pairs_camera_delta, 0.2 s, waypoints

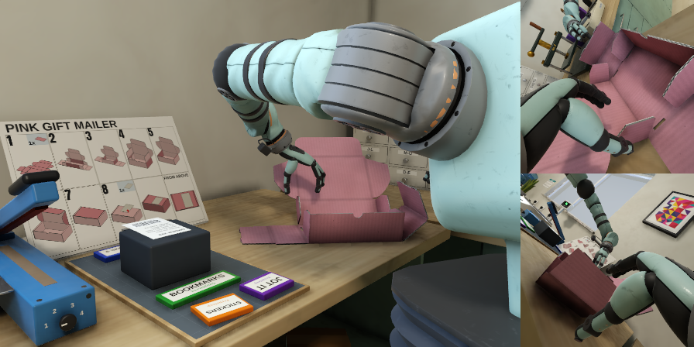R 434 47 1034, -72 68 12, -69 -71 -12, 81, tips 13 -10 103, 18 86 105, 3 89 105. L 103 37 1055, 3 94 33, -100 6 -8, 62, tips 13 -2 105, 18 -75 105, 4 -80 105. Base. Camera 1118, 1 -98 -17

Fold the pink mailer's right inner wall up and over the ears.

R: position x=+0 y=+0 z=+0 rotation rx=-0.1 ry=+0.1 rz=-0.1 thumb thumb_x=+1 thumb_y=+0 thumb_z=+0 index index_x=+0 index_y=+3 index_z=-1 middle middle_x=+0 middle_y=+0 middle_z=+0 | L: position x=-8 y=+6 z=+0 rotation rx=+0.5 ry=+0.7 rz=-0.7 grip=-16 thumb thumb_x=+0 thumb_y=-9 thumb_z=+0 index index_x=+0 index_y=+10 index_z=+0 middle middle_x=+0 middle_y=+12 middle_z=+0 | base forward=+0 left=+0 turn_left=+0.0
